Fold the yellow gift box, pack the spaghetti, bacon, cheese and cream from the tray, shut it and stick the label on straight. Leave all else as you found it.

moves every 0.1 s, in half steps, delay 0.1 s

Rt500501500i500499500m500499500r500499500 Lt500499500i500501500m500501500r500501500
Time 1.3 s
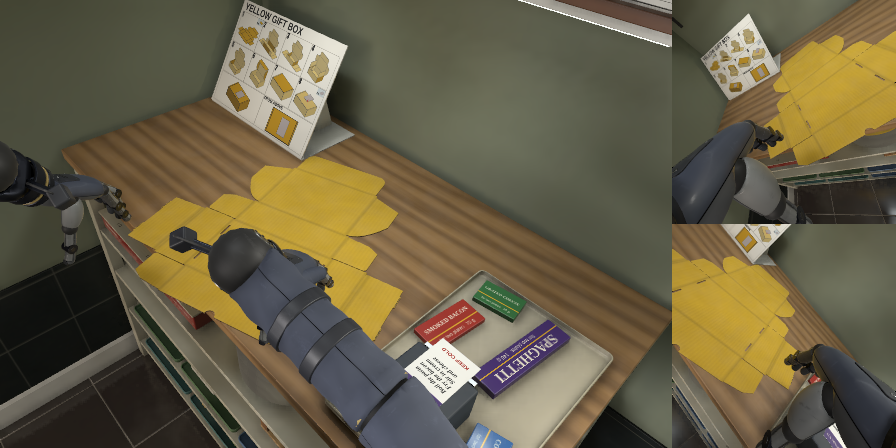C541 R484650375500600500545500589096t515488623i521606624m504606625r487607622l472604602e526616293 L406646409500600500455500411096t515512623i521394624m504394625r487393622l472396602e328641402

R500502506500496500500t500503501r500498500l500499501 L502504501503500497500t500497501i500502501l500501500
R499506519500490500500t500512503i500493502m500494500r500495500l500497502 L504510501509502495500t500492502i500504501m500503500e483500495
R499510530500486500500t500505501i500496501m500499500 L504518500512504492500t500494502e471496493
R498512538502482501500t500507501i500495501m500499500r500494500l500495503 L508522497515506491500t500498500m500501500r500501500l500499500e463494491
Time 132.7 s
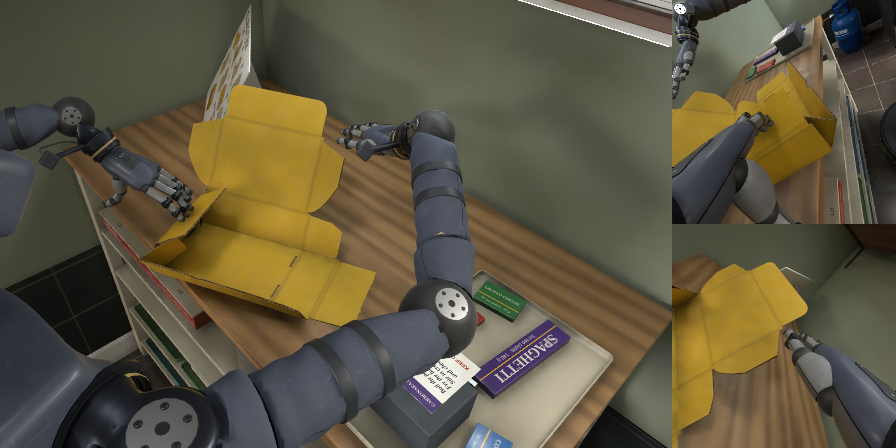C541 R519647458490597521459477588030t556604574i527644597m505653602r482644598l460623585e532625352 L411670449507600498405507531096t516537606i521370607m504370608r488369604l469375583e316625425

R479508535
R481512531 Lm499502501
R482514529
R483516526
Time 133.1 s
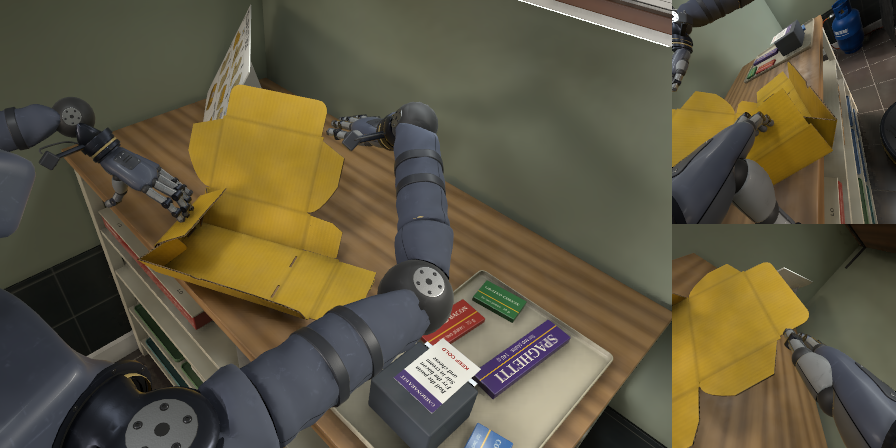C541 R514648466489597521460476588030t556604574i527644597m505653602r482644598l460623585e526625359 L411670449507600498405507531096t516537606i521370607m504370608r488369604l469375583e316625425

R487516521
R491514516
R494510509
Lm499501502
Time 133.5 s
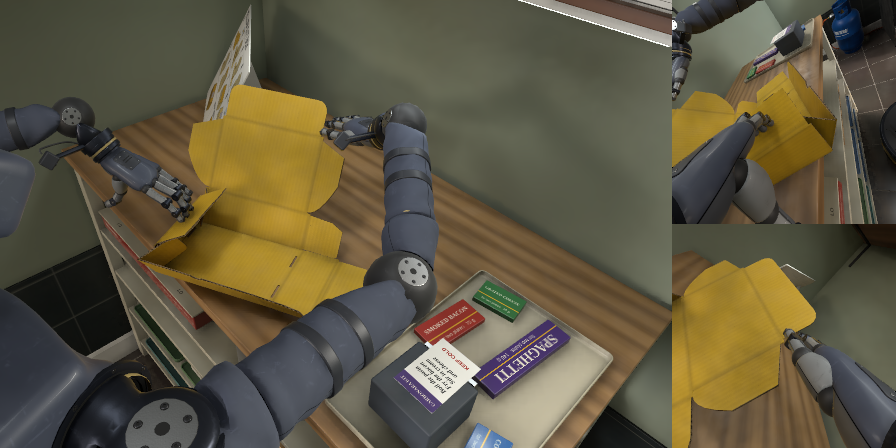C541 R511651471490597521460476588030t556604574i527644597m505653602r482644598l460623585e522626363 L411670449507600498405507531096t516537606i521370607m504370608r488369604l469375583e316625425

hold
hold
hold
R499500504500496500500
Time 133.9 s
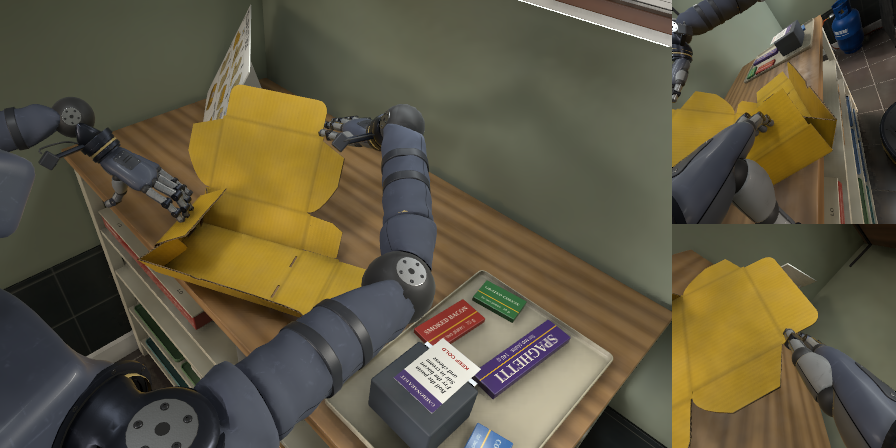C541 R511652471490597522460476588030t556604574i527644597m505653602r482644598l460623585e522626363 L410670449507600498405507531096t516537606i521370607m504370608r488369604l469375583e316625425

R496500505500494500500 L502504501
R493500506500492500500 L502506501m500501501
R493498506500490500500 L502506501
R494498504500490500500 L502506501
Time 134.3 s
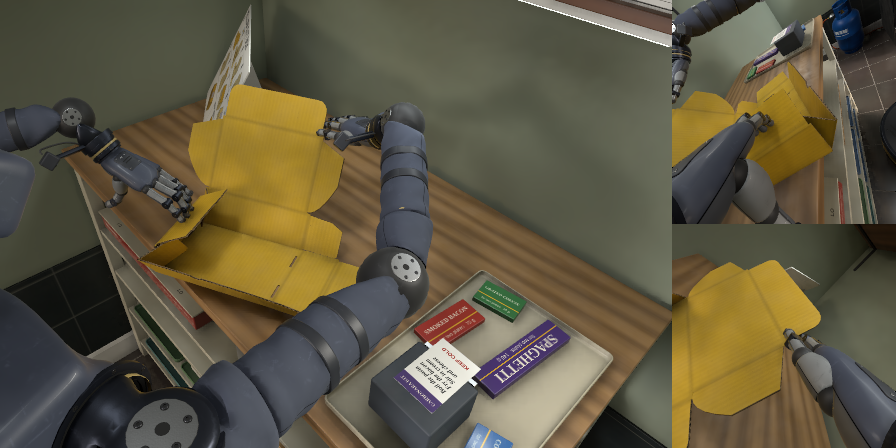C541 R510652472489597521455476586030t556604574i527644597m505653602r482644598l460623585e520626365 L411670449507600498405508531096t516537606i521370607m504369608r488369604l469375583e316625425

R496498505500490500500i500501499 L502506501
R496496499500490500500 Lm499502501
R497492492500490500500 L499504502
R497488486499490497500
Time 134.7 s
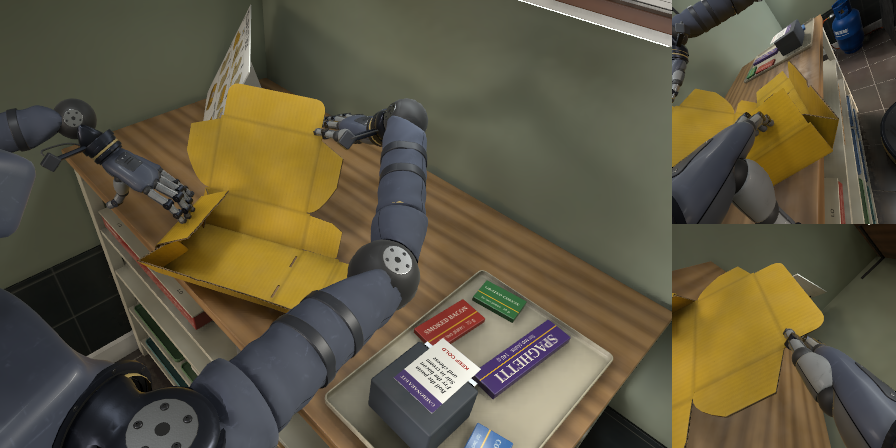C541 R509651472487597520449476583030t556604574i526645596m505653602r482644598l460623585e517625368 L411670449507600498405508531096t516537606i521370607m504369608r488369604l469375583e316625425

R495484481498490499500 Lm499503501
R493480474498490499500
R493480469498492499500i501499500
R492480471498492499500
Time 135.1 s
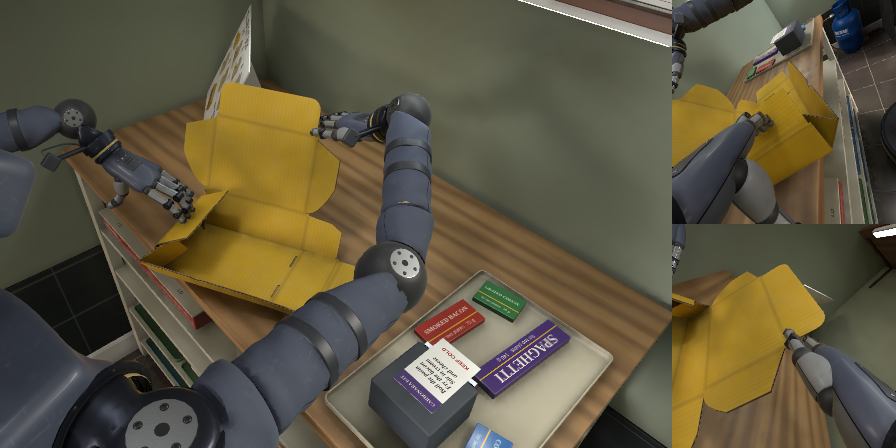C541 R507647467487597518443477579030t556604574i526644596m505653602r482644598l460623585e519624366 L411671449507600498405508531096t516537606i521370607m504369607r488369604l469375583e316625425

R492482473500490500500i501500499
R491484475500490500500i501500499 Lm499502502
R492488477498490499500i501499500e512492486
R490488477498490499500
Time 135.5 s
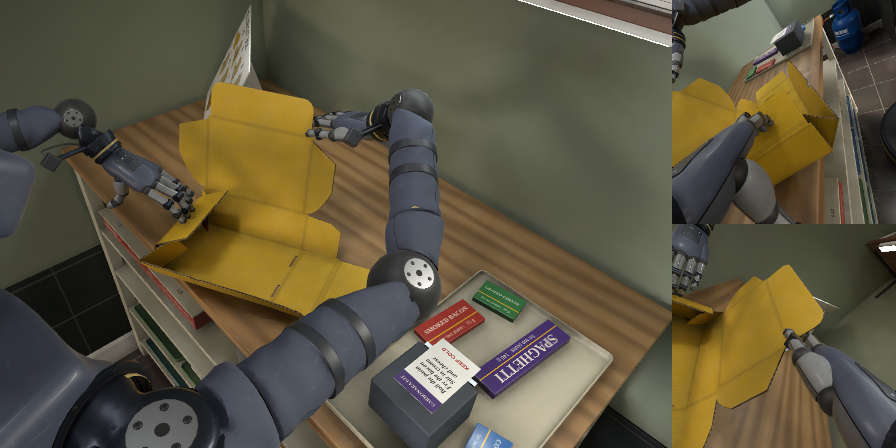C541 R506644461486598517438478575029t556604574i526642597m505653602r482644598l460623585e523624362 L411671449507600498405508531096t516537606i521370607m504370608r488369604l469375583e316625425

R491488475498490499500
R491490475498490499500
R491490475500490500500i502501499
R489492474500490500500
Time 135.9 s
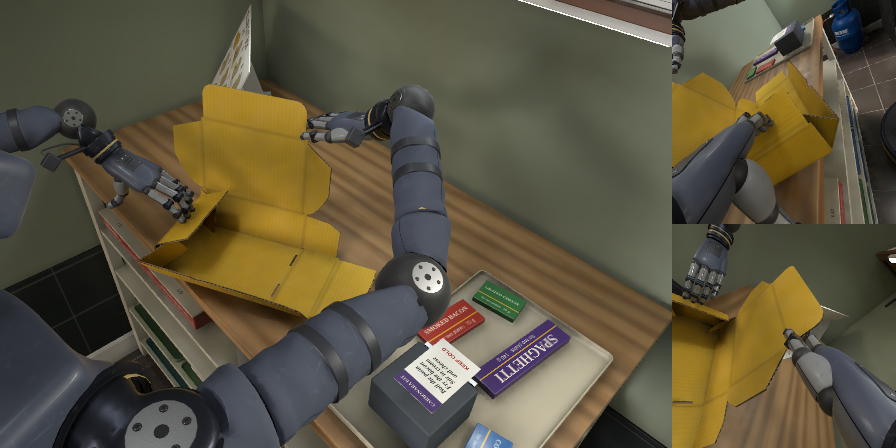C541 R504641456486598515432479571029t556604574i526641598m505653602r482644598l460623585e526623359 L411670449507600498405508531096t516537606i521370607m504370608r488369604l469375583e316625425

R489494474498490499500i502502499 Lm498502502
R491494475498492499500
R491496475500494500500
R488496471500494500500 Lm498501501
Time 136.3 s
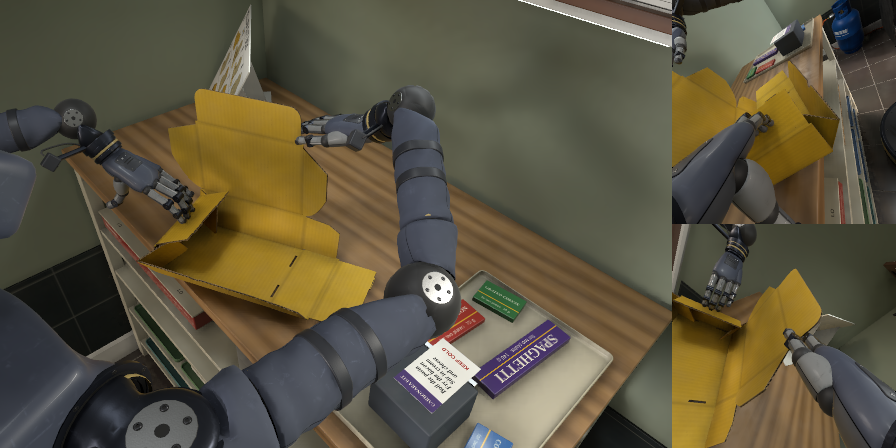C541 R502640450485598513428480567030t556604574i526643597m505653602r482644598l460623585e528623356 L411671449507600498405508531096t516537606i521370607m504370608r488369604l469375583e316625425

R488496471500492500500
R489496474
R490498477500494500500 Lm498500501
R490498481e510496485
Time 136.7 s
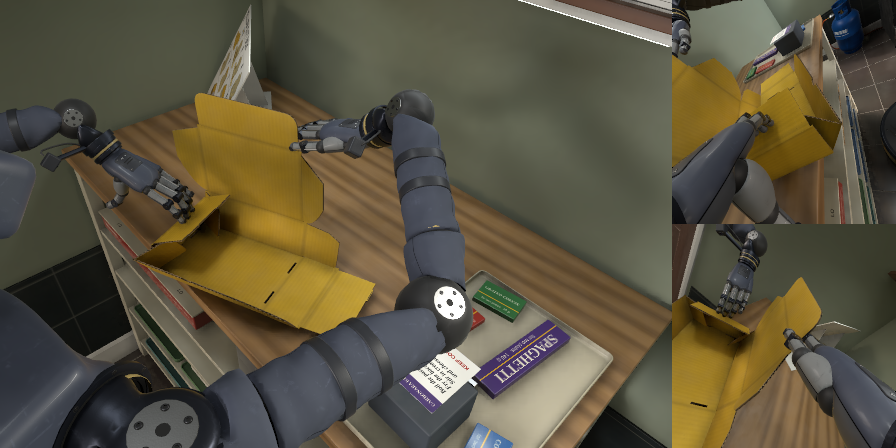C541 R499639444484598513426479564030t556604574i527643597m505653602r482644598l460623585e531625352 L411670449507600498405508531096t516537606i521370607m504371609r488369604l469375583e316625425

R493500486
R495500491499498497500
Lm498500500
R499500502
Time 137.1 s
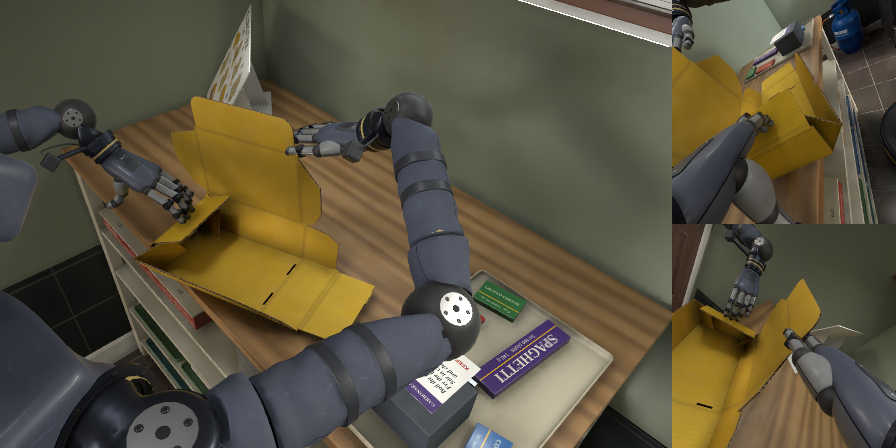C541 R498639441484598513425479562030t556604574i527643597m505653602r482644598l460623585e533624349 L411671449507600498405508531096t516537606i521370607m504370609r488369604l469375583e316626425

hold
hold
hold
Li500502501m501500500
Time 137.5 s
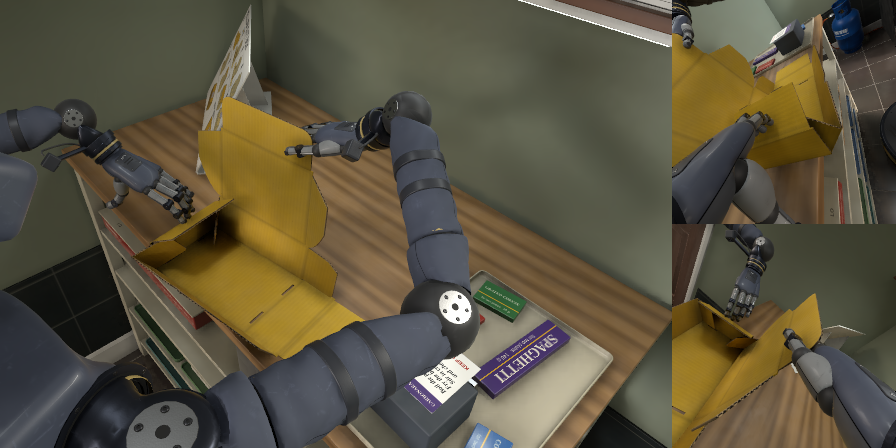C541 R498639441484598512424480562030t556604574i528643597m505653602r482644598l460623585e533624350 L411671449507600497405507531096t516537606i521369606m502370609r488369604l469375583e316626425

hold
Ri499501500 L502502501501502503500m502500500
Rt500500501 L504504501
Rt498501501 L506504502503504503500i500503502
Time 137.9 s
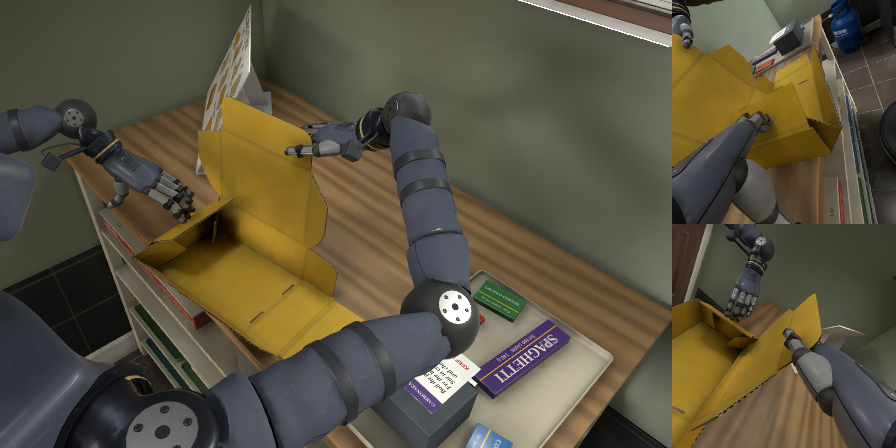C541 R498639441484598512424480562030t556604574i528644596m505653602r482644598l460623585e533624350 L411671450507600498405507532096t516537606i521369606m504370609r488369604l469375583e316626425

Rt500500501i499501499 L507506503502506505500i499503502m500499499
Rt498501500i500500499 L509508504502508505500
Rt499500500i500499500 L509508504502510505500
Ri500501499 L507508503501508507500i499502502
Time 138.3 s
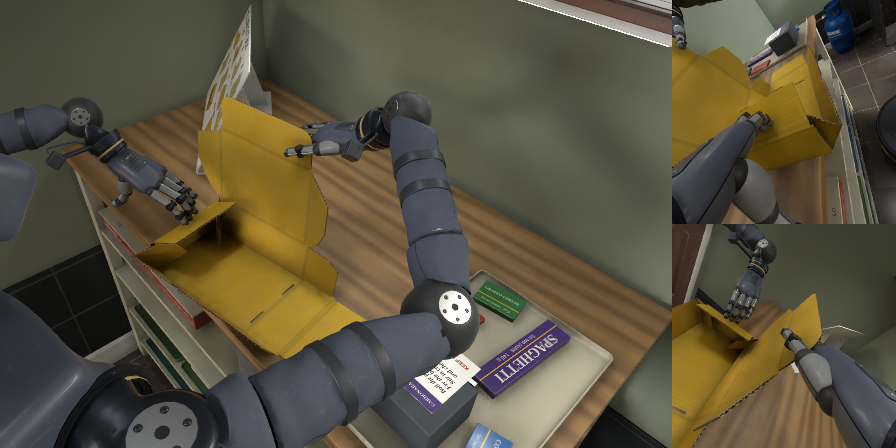C541 R498639441484598513424480562031t558603575i527644596m505653602r482644598l460623585e533624350 L412671450505600498407506536096t516537606i521370606m504370608r488369604l469375583e319626426

Rt498501500i500500501 L507508503502508505500
Rt497502500 L506510507502506505500i500502502
Ri500499500 L504508506500506504500
Ri500499500 L501508507500506504500m499499501
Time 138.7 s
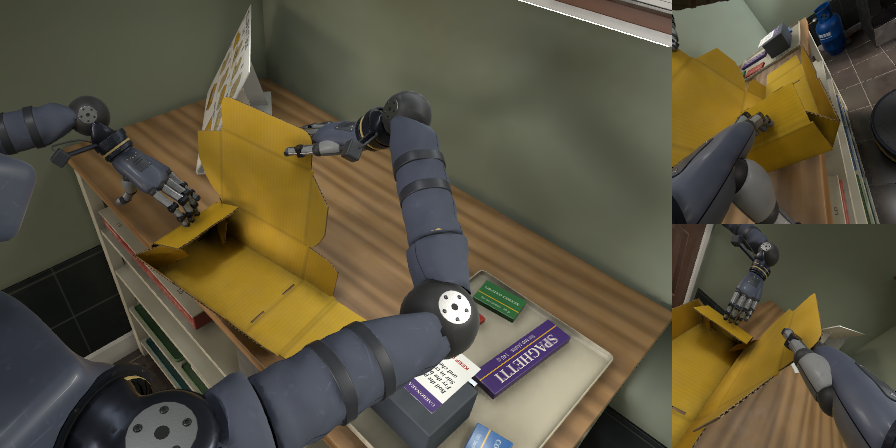C541 R498639441484598513424480562030t557603575i527644597m505653602r482644598l460623585e533624350 L413672451504600499409504541096t516537606i521371608m505370607r488369604l469375583e321626428

Rt497501500i500499501 L499510508500506504500
Ri500501499 L499510508503504503500i500501501m498499502
L498510510503504503500i501501500m497501502
Rt498501500i501502497 L496508509502504505500
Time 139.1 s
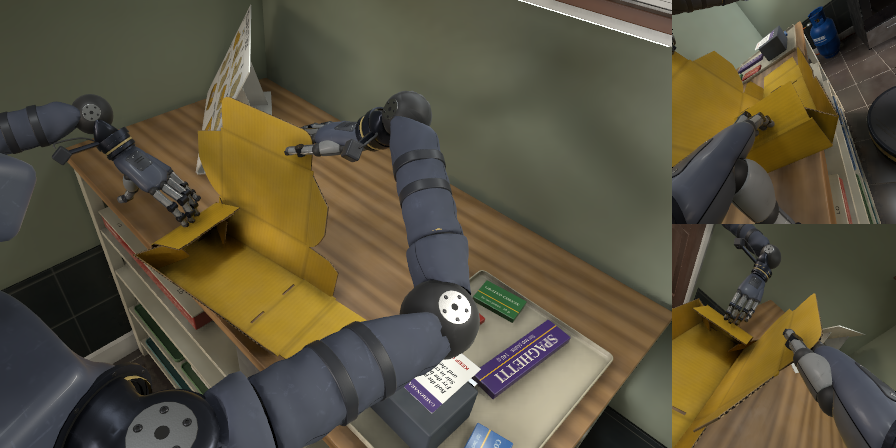C541 R498639441484598512424480562029t555604574i526642599m505653602r482644598l460623585e533624350 L413672453505600499411505545096t516537606i521371608m506367607r488369604l469375583e323627429

Ri501501497 L499508508i501500500m497504503
Ri501501497 L500508506i500499500m497505504
Ri500502496 L499508504500500504500m497506504
Rt497501500i500502495 Li499499499m497507504
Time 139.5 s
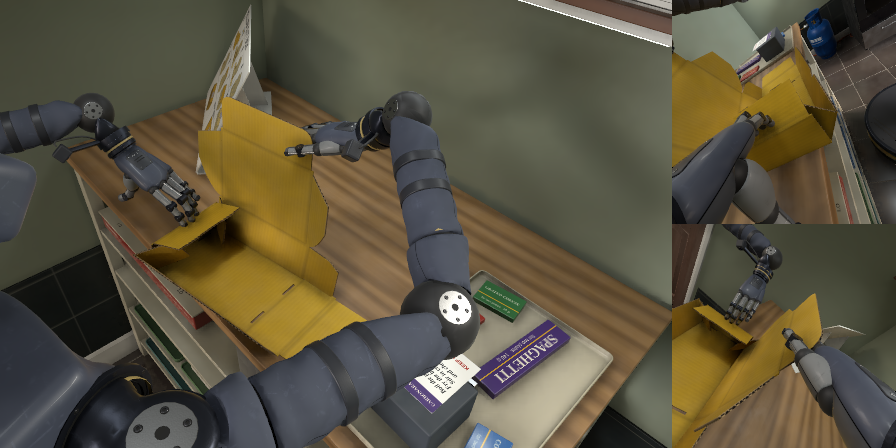C541 R498639441484598512424480562029t557603574i527642599m505653602r482644598l460623585e533624350 L413673454504600498412504547096t516537606i522371608m505365606r488369604l469375583e324627429

Ri500503494 Lm497508505
Ri501503494 Lm497509505
Rt497501500i501501496 Lm498509505
Ri501501497 Lm498510505
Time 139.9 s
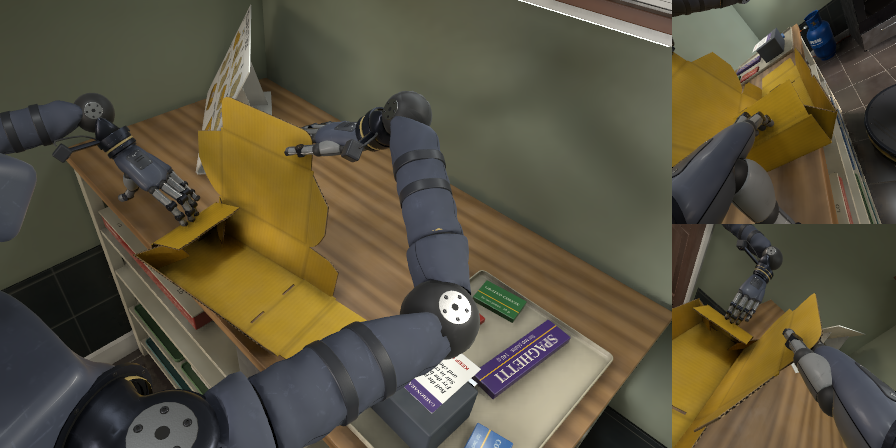C541 R498639441484598512424480562030t556604574i527645593m505653602r482644598l460623585e533624350 L413673454504600498412505548096t516537606i521370607m503367607r488369604l469375583e324627429

Rt497501500
Ri500501500 Lm499509505
Lm499509505
R500500500 L499508504m500509505
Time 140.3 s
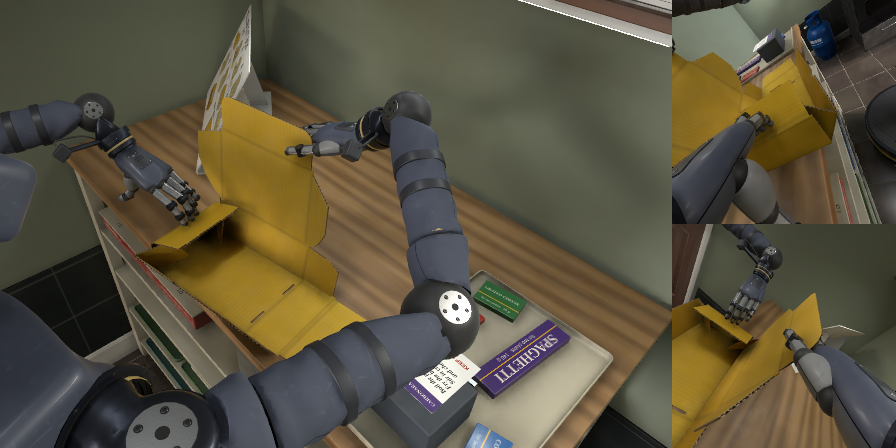C541 R498639441484598512424480562030t555604574i527646592m505653602r482644598l460623585e533624350 L413672454504600498412505547096t516537606i521370607m503369607r488369604l469375583e324627429

R497500497i500499502 L496508505m500509505
R493498491 L493508506e498490499
R490498487i501499502 L491508507m500508505
R487498484t499501500i501499502 L489508506
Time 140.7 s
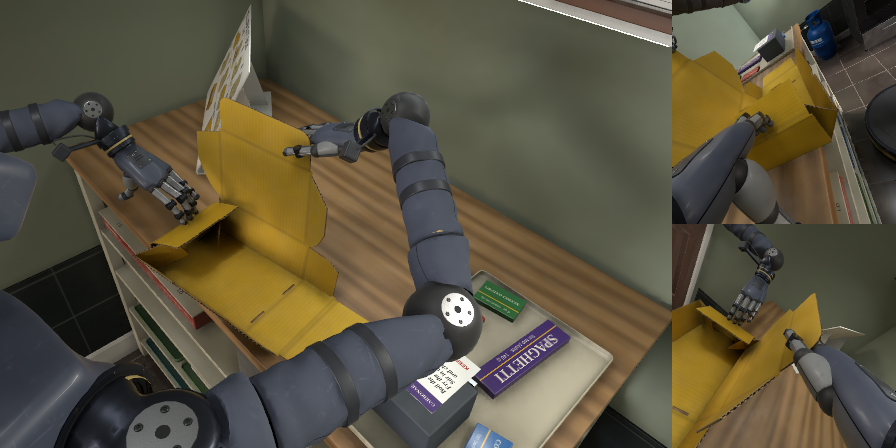C541 R497639440484598512424480562030t555604574i527645594m505653602r482644598l460623585e533624349 L412672454504600498412505547096t516537606i521370607m503371608r488369604l469375583e324627429

R485498483i501499502 L489508506m501507505
R484498481i501499502 L491508507m501506504
R484498481i501498502 L491510505
R486500481t499501500i501498503 Li500501501m501502501
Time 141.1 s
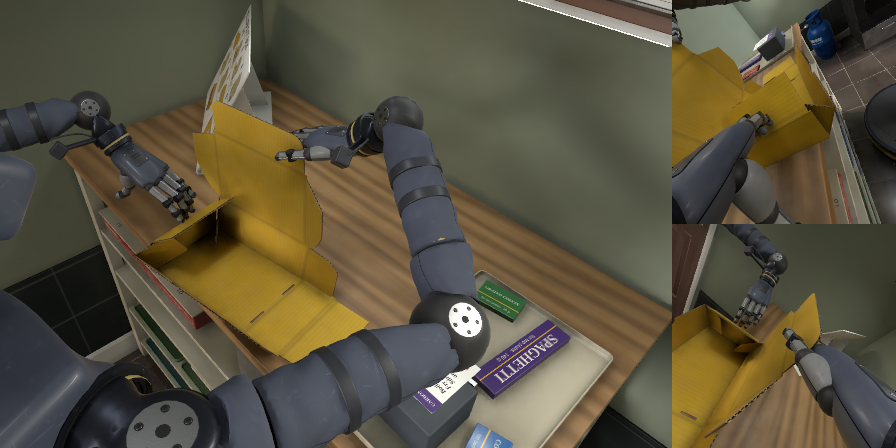C541 R494638436484598513424480562030t556604574i526644595m505653602r482644598l460623585e535625346 L410672456504600498412505547096t516537606i521369606m503374611r488369604l469375583e323626429

R484500481t498501500 Lm501501501
R482500480t499500500 L497508501
R480500481t498501500 Li500503502m502500501
R480500479i503499502 Lm502500500
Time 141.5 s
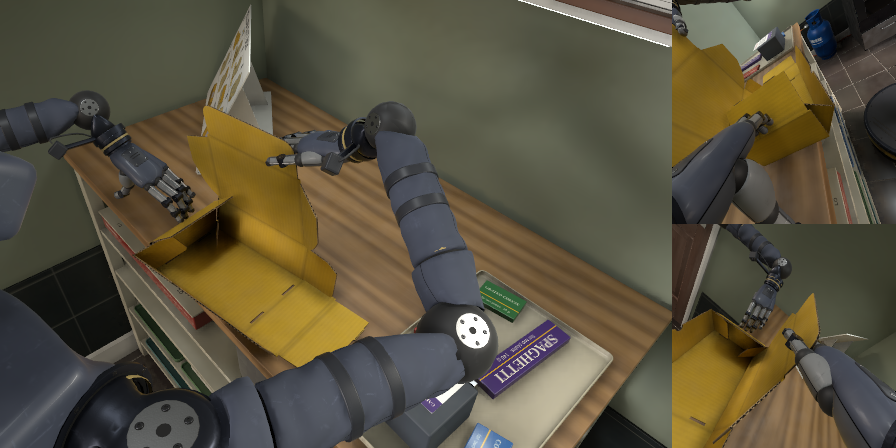C541 R490638431484598513425479562030t556604574i525643597m505653602r482644598l460623585e537625343 L410673456504600498412505547096t516537606i521368606m503372610r488369604l469375583e323626429

R482502480t498501500
R484502481t498501500i504499501 Lm501499500
R487502484t498501500i505499501 Li500504503m501499500
R492502488t498501500 Lm501499499
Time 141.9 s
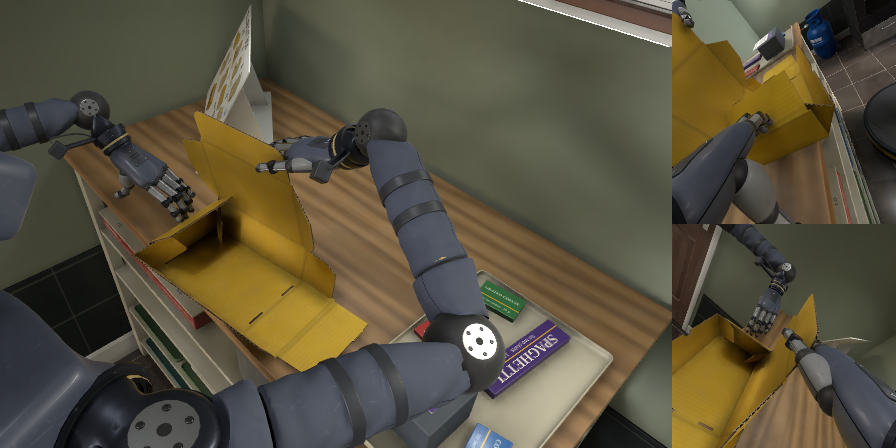C541 R487638427484598513425479563030t557603574i524643598m505653602r482644598l460623585e538626339 L410673456504600498412505547096t516537606i521369606m504371610r488369604l469375583e323626429

R494502493t498501500i506500500
Ri507500500 Li500505503m501499499
hold
Rt497501500i508500500 Li500505504m500498499
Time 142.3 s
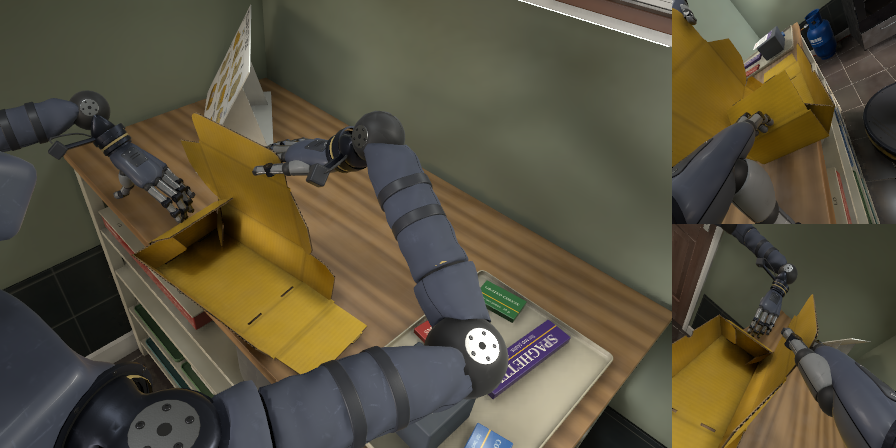C541 R486638426484598513425479563030t558603574i524643597m505653602r482644598l460623585e539626338 L410673456504600498412505547096t516537606i521369606m505371609r488369604l469375583e323626429

Ri508500499
R503500508t495502500 Li500505504
R510498517t494502500i508499499 Lm499498499
R518498525i507500498
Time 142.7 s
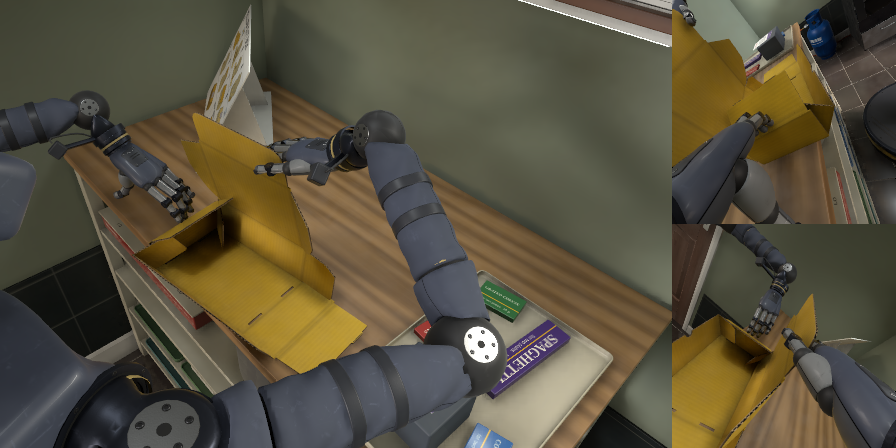C541 R487638427484598513425479563030t557603574i526643598m505653602r482644598l460623585e539626339 L410673456504600498412505547096t516537606i521369607m505371609r488369604l469375583e323626429

R521498528t494502500i507500498 Lm499497499
R527496528i506500497
R531494525t496502500i506501496 Li501506504
R530492521i504502495e495486513 Le504500501
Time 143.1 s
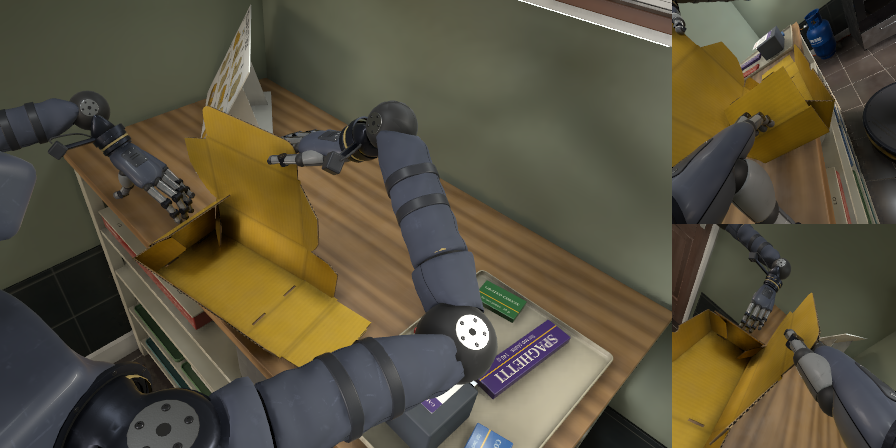C541 R492637433484598513425480562028t553605574i530642598m505653602r482644598l460623585e537626343 L410673456504600498412504547096t516537606i521373609m504368607r488369604l469375583e323626429

R527488513t498501500i503500497 Li500498499m499501501
R530480501500502500500t498501500i502500498 Li500496497m500503501
R534472490502504501500i500500498 Li500496497m500502501
R542462482502508501500i499501499
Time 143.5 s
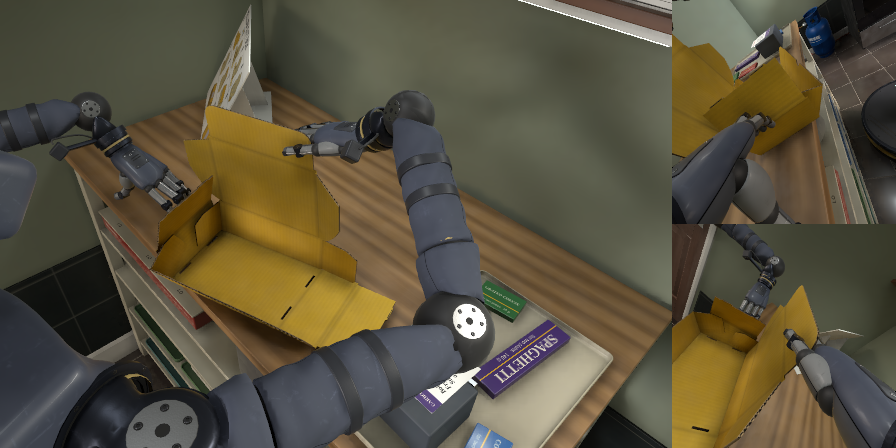C541 R499634434484598513425480563028t555605574i533643594m505653602r482644598l460623585e536623344 L410674456503600498412503547096t516537606i521372608m504369608r488369604l469375583e323627429

R543454479500514500500t498500500
R538456481500516500500i498501501
R528462485500516500500
R509474484498516499500i498500501
